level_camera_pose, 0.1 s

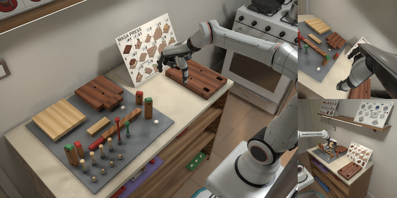R 111 800 962, 1 100 0, -79 0 61, 80, tips 22 -4 177, 22 132 178, 9 62 105, -14 57 94, -30 55 85. Base. Camera 1070, 0 71 71, 100 -1 0
R528700491501600500421500561080t500500500i500500500m500500500r500500500l500500500 B500500500

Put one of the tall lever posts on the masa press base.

R524703489500600500413500550063t500513500i500488500m500499500r500500501l501499500
